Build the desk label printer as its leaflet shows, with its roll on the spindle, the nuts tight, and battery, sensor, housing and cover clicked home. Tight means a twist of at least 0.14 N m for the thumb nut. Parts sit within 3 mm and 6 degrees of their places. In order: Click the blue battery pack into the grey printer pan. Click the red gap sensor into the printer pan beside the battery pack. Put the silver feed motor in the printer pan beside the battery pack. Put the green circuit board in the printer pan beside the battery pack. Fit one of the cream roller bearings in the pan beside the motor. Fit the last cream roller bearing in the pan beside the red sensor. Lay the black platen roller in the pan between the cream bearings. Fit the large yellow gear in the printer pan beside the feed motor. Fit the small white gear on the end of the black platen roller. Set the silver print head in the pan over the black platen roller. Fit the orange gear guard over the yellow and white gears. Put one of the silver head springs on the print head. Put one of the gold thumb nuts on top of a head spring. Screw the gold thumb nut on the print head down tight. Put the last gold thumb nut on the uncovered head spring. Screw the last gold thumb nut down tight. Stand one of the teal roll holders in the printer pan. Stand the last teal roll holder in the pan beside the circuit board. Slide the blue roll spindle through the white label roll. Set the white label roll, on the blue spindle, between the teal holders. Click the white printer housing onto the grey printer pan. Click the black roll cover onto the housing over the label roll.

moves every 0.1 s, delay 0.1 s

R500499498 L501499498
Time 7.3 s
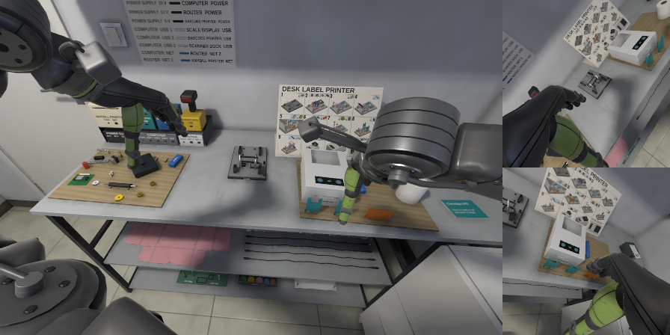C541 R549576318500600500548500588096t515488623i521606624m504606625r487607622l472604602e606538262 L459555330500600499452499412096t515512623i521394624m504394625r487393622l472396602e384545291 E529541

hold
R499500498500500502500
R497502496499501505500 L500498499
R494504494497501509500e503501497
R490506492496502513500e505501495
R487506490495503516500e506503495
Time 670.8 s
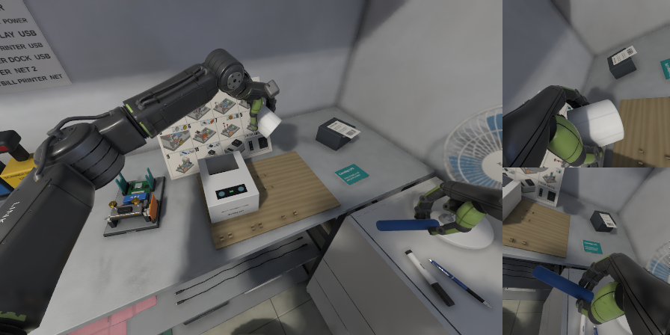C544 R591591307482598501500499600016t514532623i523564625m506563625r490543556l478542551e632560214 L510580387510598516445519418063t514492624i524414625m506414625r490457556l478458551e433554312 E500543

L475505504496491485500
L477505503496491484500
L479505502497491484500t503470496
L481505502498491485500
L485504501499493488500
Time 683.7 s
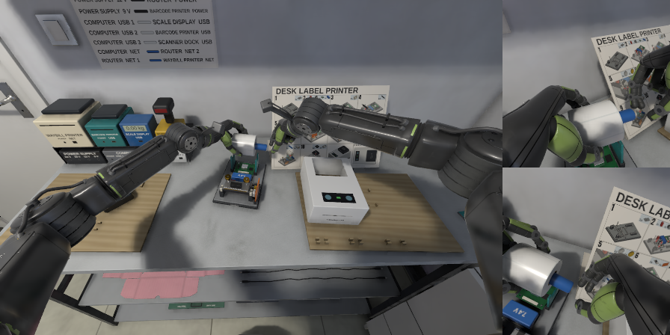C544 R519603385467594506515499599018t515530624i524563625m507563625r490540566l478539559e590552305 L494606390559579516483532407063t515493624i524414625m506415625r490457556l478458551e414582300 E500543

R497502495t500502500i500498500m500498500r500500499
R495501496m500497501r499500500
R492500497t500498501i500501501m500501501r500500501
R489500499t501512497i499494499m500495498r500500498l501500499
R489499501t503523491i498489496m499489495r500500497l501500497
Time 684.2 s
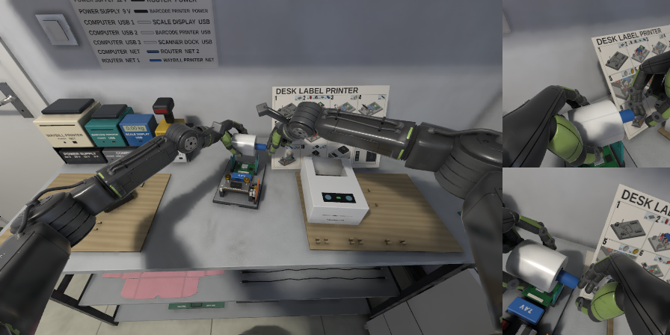C544 R516604383467594506515499599012t515534624i524561625m506561625r490540566l478539559e589553306 L494606390559579516483532407063t515493624i524414625m506415625r490457556l478458551e414582300 E500543

R490498501t503526489i498487495m499487494r500500497
R493498500t499490503i501504501m500504502r500500502l500500502
R495499500r500500502l500500502
R501499499r500500502
R509499497i500502501r500500501l500500501
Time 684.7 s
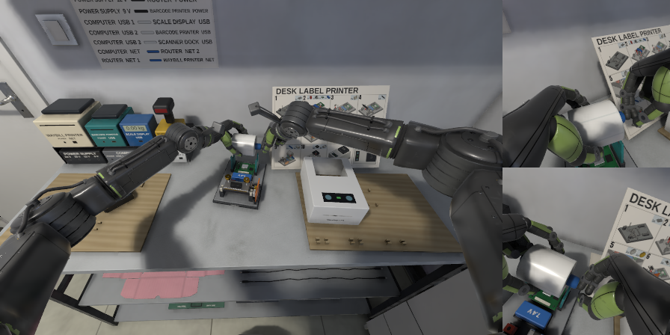C544 R512604384467594506515499599006t515537623i524558625m506558624r490540565l479539559e585553307 L494606390559579516483532407063t515493624i524414625m506415625r490457556l478458551e414582300 E500543

R516499495
R518499495
R514499496
hold
hold
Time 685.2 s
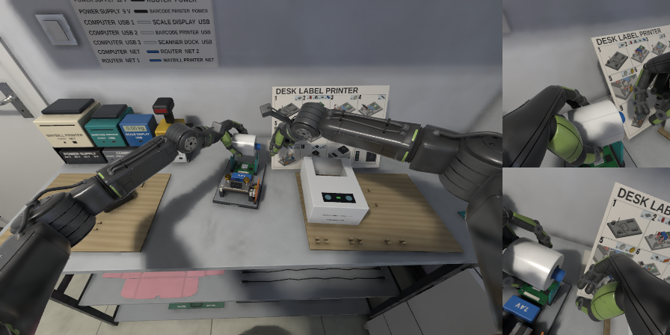C544 R519604383467594506515499599010t515534624i524559625m506560625r490540566l478539560e591554305 L494606390559579516483532407063t515493624i524414625m506415625r490457556l478458551e413582300 E500543

hold
hold
L500501498501501499500
L500505498
L500509499
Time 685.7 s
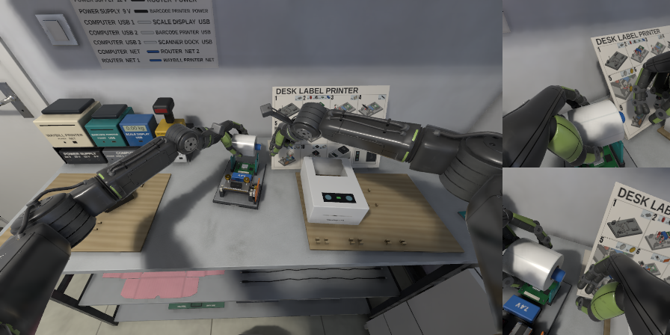C544 R519605382467594506515499599010t515534624i524559625m506560625r490540566l478539560e591554305 L494607390560579516482532407063t515493624i524414625m506415625r490457556l478458551e414582300 E500543

R500498499 L500511499
L500514498
L501514498
L501510498
L500506498
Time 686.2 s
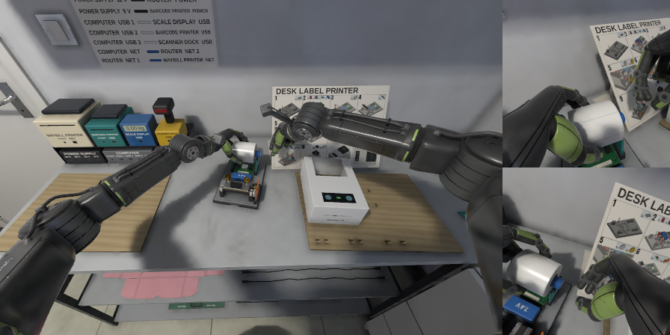C544 R519604383467594506515499599010t515534624i524559625m506560625r490540566l478539560e591554305 L494614390560579516482532407063t515493624i524414625m506415625r490457556l478458551e415586299 E500543

hold
L500499499
hold
hold
L500498498
L500500498
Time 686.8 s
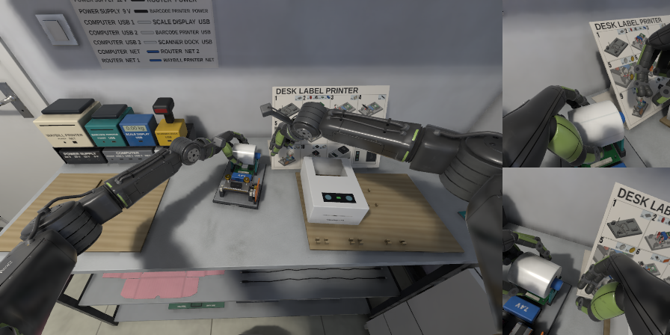C544 R519604383467594506515499599010t515534624i524559625m506560625r490540566l478539560e591554305 L494616390560579516482533407063t515493624i524414625m506415625r490457556l478458551e415587299 E500543

L499502498
L499503498
L500503498
L500503498
L500503499
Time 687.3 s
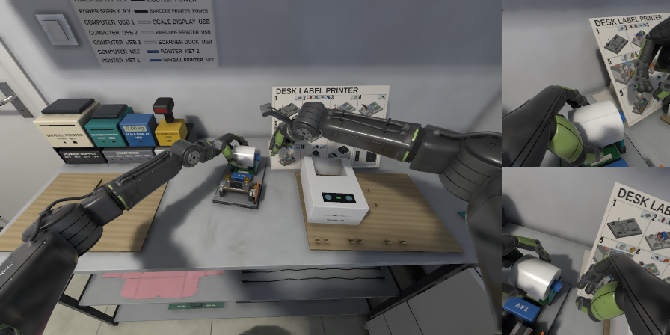C544 R519604383467594506515499599010t515534624i524559625m506560625r490540566l478539560e591554305 L494618390560579516482533407063t515493624i524414625m506415625r490457556l478458551e415588298 E500543

L500503499
L500503498
L500503498
L500503498
hold
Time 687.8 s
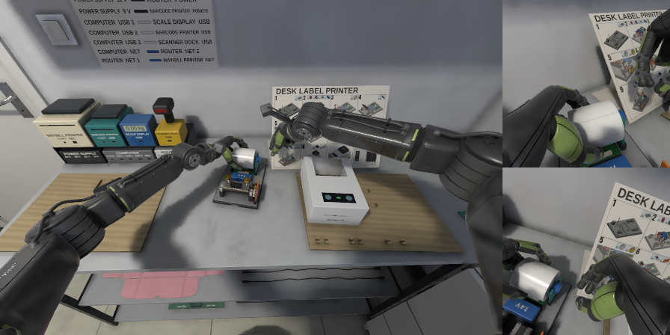C544 R519604383467594506515499599010t515534624i524559625m506560625r490540566l478539560e591554305 L493621390560579516482533407063t515493624i524414625m506415625r490457556l478458551e416589298 E500543

L500498498
hold
hold
hold
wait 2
R504495496500500499500t500493500i500507500m500506500 Lt502476497i498512499m500510498
